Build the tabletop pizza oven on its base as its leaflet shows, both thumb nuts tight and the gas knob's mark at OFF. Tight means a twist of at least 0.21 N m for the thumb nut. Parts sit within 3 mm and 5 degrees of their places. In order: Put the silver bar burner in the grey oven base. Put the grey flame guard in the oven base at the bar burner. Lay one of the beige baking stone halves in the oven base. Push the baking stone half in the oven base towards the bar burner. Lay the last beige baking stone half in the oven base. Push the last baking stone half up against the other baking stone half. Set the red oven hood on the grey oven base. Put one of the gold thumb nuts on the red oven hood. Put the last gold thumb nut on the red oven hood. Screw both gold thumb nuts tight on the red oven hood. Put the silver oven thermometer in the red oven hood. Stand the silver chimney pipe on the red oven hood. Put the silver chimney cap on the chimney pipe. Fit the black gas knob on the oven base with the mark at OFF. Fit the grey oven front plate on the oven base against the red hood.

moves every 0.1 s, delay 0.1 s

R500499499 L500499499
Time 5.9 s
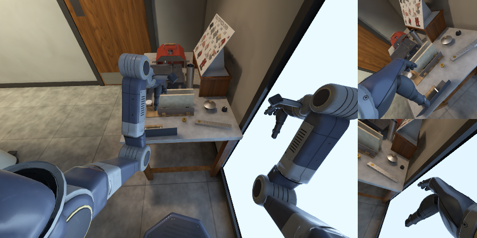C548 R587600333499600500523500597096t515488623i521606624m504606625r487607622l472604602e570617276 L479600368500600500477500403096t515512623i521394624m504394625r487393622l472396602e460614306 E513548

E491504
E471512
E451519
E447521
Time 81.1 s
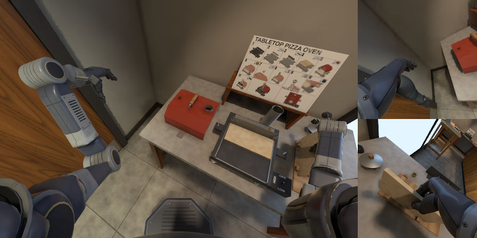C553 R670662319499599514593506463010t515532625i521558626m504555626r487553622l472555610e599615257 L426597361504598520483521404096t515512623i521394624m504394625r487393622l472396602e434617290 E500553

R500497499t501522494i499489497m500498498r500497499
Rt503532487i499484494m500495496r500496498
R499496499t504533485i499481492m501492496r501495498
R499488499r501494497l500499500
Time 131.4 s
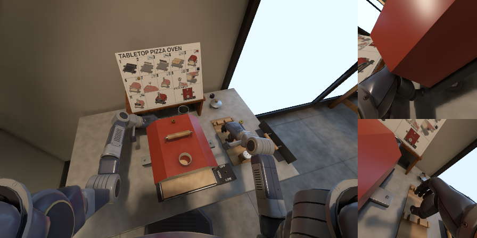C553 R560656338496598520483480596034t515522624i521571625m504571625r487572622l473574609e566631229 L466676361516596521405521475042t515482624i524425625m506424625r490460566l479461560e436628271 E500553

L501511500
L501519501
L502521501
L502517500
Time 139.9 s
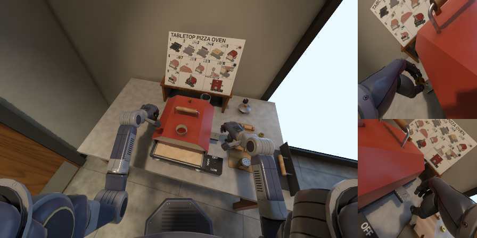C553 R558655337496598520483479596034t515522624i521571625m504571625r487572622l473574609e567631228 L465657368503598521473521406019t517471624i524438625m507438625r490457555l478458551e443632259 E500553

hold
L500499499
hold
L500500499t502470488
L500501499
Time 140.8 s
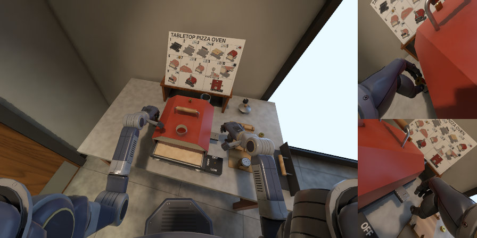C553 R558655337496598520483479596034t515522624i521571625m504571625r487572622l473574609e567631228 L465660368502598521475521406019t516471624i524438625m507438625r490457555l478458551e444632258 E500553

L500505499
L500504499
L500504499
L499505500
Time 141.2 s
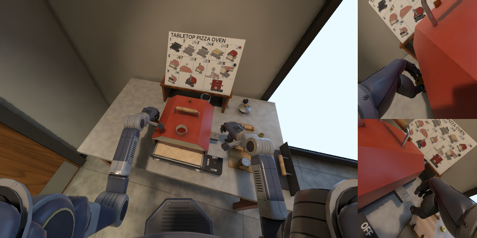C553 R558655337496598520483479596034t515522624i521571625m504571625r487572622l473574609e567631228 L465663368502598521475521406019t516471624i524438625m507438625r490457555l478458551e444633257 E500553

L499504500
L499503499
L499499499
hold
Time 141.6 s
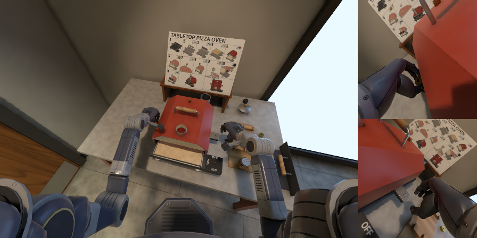C553 R558655337496598520483479596034t515522624i521571625m504571625r487572622l473574609e567631228 L465663368502598521475521406019t516471624i524437625m507438625r490457555l478458551e444633258 E500553

L499500500
hold
hold
hold
Ri500501500 Lt501470488m499513495
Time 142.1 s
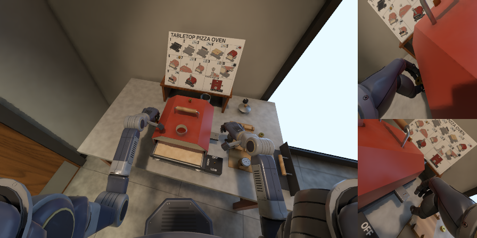C553 R558655337496598520483479596034t515522624i521571625m504571625r487572622l473574609e567631228 L465663368502598521475521406019t516471624i524437625m507438625r490457555l478458551e444633258 E500553

Rt500494501i500508502m500504501r501497499l500499500
Rt500482502i501516502m500515502r501482489l502489497
Rt501475501i502527500m501526502r502471470l505474485
Rt501475498i502526497m502527499r502473455l507466464
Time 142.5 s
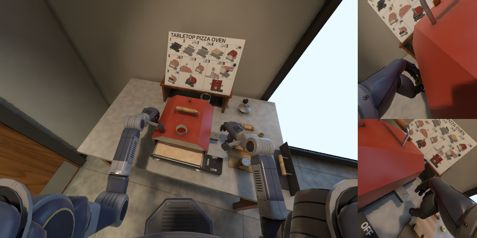C553 R558655337496598520483479596066t515506626i522589628m504586627r488552609l475560605e567631228 L465663368502598521475521406019t516471624i524437625m506437625r490457555l478458551e444633258 E500553

Rt500482497m502521498r502488459l504477459
Rm501511498r501498476l501493468
hold
Rr500500497l500501496
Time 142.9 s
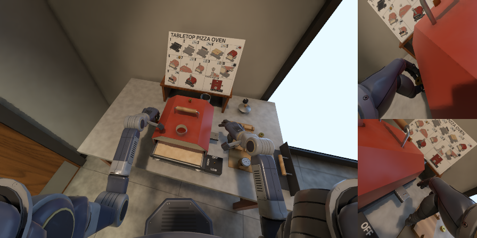C553 R558655337496598520483479596096t515488623i524605624m506606625r490540568l478539561e567631228 L465663368502598521475521406019t516471624i524437625m506437625r490457555l478458551e444633258 E500553

Rt500506501i500491501m500493500l500500498 Lt500481494i498510497m500508497
Rt500515501i500485501m500488500 Lt500497499i500502499m500502499
Rt500515501i500486500m500488500 Lt500501500i500499500m500499500
Rt500512500i500489500m500488500 Lt500502500i500498500m500498500
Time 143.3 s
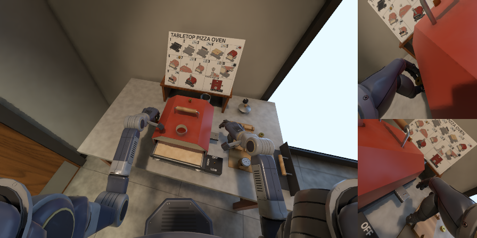C553 R558655337496598520483479596074t515503624i523590625m506594625r490540566l478539560e567631228 L465663368502598521475521406023t516474624i525436625m506436626r490457555l478458551e444633258 E500553

Rt500512500i500488500m500488500 Lt500503500i500496500m500496500
Rt500514500i500487500m500488500 Lt499505500i500493500m500493500r500501501l500501501
Ri500494500m500488500 Lt499506500i499492500m500493500r500501502
Rt500503500i500495500m500495500 Lt499503500i499495500r500502506l501502505
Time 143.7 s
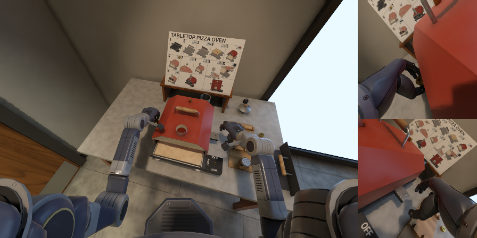C553 R558655337496598520483479596048t515516624i523578625m506581625r490540566l478539560e567631228 L465663368502598521475521406034t516478624i524429626m506430626r490458556l478459551e444633258 E500553

Rt500502500m500495500 Lr500501504l501501504
Rt500503500i500497500m500498500r500500499 Lr500502507
Rt500500499i500499500 Lr500501505l501501503
Rt500504500i500498500m500498500
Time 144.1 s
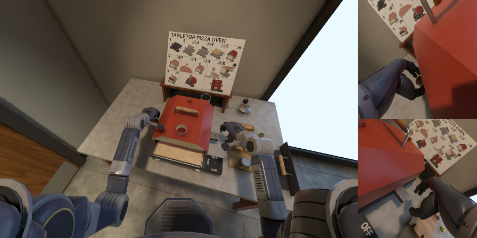C553 R558655337496598520483479596042t515518624i523575625m506576625r490540566l478539560e567631228 L465663368502598521475521406037t515479624i524427626m506428626r490460564l479461556e444633258 E500553

R504501500500501500500t499500500i501500500m500499500 L500496498r500500502l500501502
R517504504499503500500t500500501i500501500 L500487497l500500502
R526506507498504500500t500499500i500501500 L499482497
R525506507498504500500 L499485498
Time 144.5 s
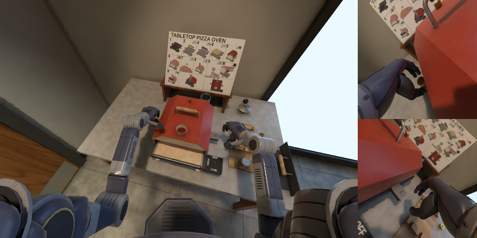C553 R566657340497598518488481597042t515518625i524575625m506575625r490540566l478539560e562632231 L465658367502598521475521406037t515479624i524427626m506428626r490460566l479461559e444633258 E500553

R523506505498504500500 L499490498
R521506504498504500500 L499491498
R521507505497504500500e441493551 L499492499
R533506509497506499500e463488558 L500495499
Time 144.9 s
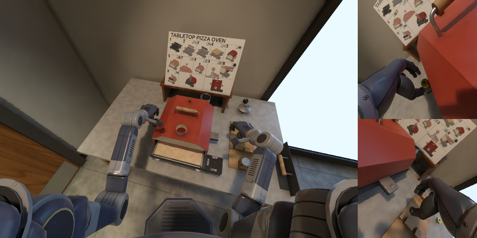C553 R577660342497599515494485599042t515518624i524575625m506575625r490540566l478539560e538632249 L465654367502598521475521406037t515479624i524427626m506428626r490460566l479461559e444632259 E500553

R542509512497507499500e484486559
R548509513496508500500 L501499499
R549508513496509500500
R548506513496508499500
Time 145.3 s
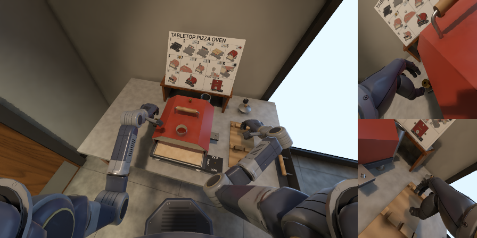C553 R595664347498599510505490599042t515518624i524575625m506575625r490540566l478539560e536626273 L465654366502598521475521406037t515479624i524427626m506428626r490460566l479461559e444632258 E500553

R547505513496508499500
R547506512497509499500e526481536
R546509511497509499500
R540514510497508499500
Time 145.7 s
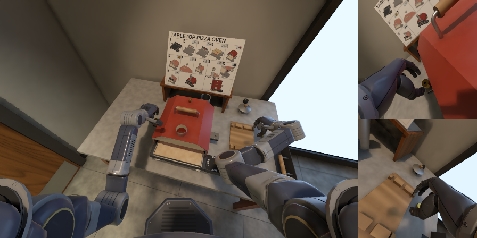C553 R618668354499600503518497598042t515518624i524575625m506575625r490540566l478539560e548618289 L465654366502598521475521406037t515479624i524427626m506428626r490460566l479461559e444632258 E500553

R533517509497507499500
R523519506497505500500
R514517502498504500500
R505510500
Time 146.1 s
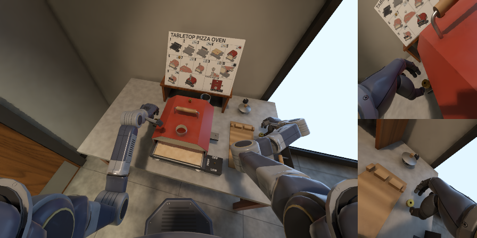C553 R628675356499600499525501597042t515518624i524575625m506575625r490540566l478539560e558613294 L464654366502598521475521406037t515479624i524427626m506428626r490460566l479461559e443632258 E500553

hold
R498500499
hold
hold
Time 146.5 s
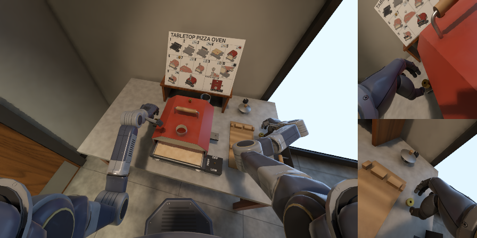C553 R628676356499600500525501597042t515518624i524575625m506575625r490540566l478539560e559614294 L465654366502598521475521406037t515479624i524427626m506428626r490460566l479461559e444632258 E500553

hold
R500509500
R500519500501501499500
R500521499
R500519499
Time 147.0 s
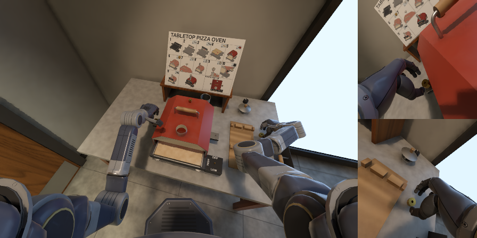C553 R628681356500600500526500597042t515518624i524575625m506575625r490540566l478539560e560615292 L464654366502598521475521406037t515479624i524427626m506428626r490460566l479461559e443632258 E500553

R500511500
hold
hold
hold
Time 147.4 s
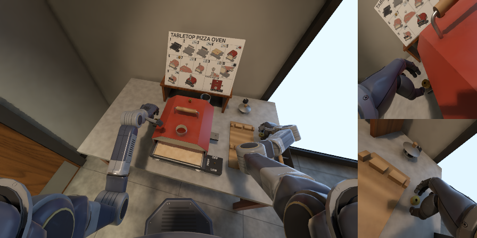C553 R628685356500600500526500597042t515518624i524575625m506575625r490540566l478539560e561615292 L464654366502598521475521406037t515479624i524427626m506428626r490460566l479461559e443632258 E500553

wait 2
Rt500505500i500495500m500495500
hold
Rt500505500i500495500m500495500
Rt500504500i500495500m500495500
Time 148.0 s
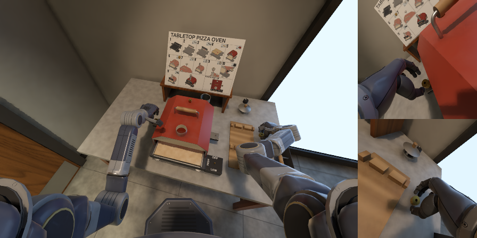C553 R628686356500600500526500597032t515523624i524570625m506571625r490540566l478539560e561615292 L464654366502598521475521406037t515479624i524427626m506428626r490460566l479461559e443632258 E500553

Rt500504500i500495500m500495500
Rt500504500i500495500m500495500
Rt500499500i500495500m500495500
Ri500495500m500495500
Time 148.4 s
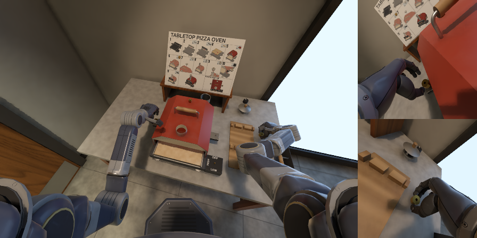C553 R628685356500600500526500597024t515525625i524564626m506564626r490540566l478539560e561615292 L464654366502598521475521406037t515479624i524427626m506428626r490460566l479461559e443632258 E500553

Rt500502500i500499500m500499500
Rt501516496i499496498m500497498r500501499l501501499
Rt503528492i498491497m500492496r500500497l501501497
Rt503532488i498486495m500487494
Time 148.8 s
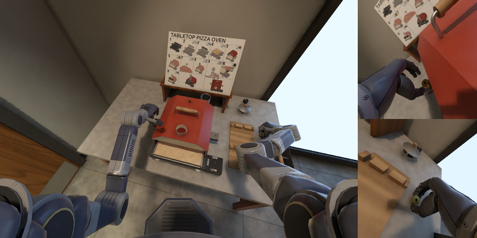C553 R628686356500600500526500597020t515529624i524565626m506564625r490540564l479540558e561615292 L464654366502598521475521406037t515479624i524427626m506428626r490460566l479461559e443632258 E500553

Rt503529489i498484494m499486493r500500497l501500497
Rt503529489i497482494m499485493r500500497l500500498
Rt503521493i497486495m499488495r500500497l500500498
Rt503520494i498487496m500491497r500500497l500500498
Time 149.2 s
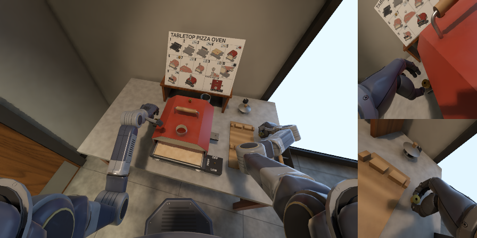C553 R628686356500600500526500597019t515529624i523564625m505562624r490540560l479540555e561615292 L464654366502598521475521406037t515479624i524427626m506428626r490460566l479461559e443632258 E500553

R498492498t503521493r500500497l500501498
R496480498t502521493l500501498e490498504
R487471496
R473467494t502522493i497486496m500490496r500501499l500501498
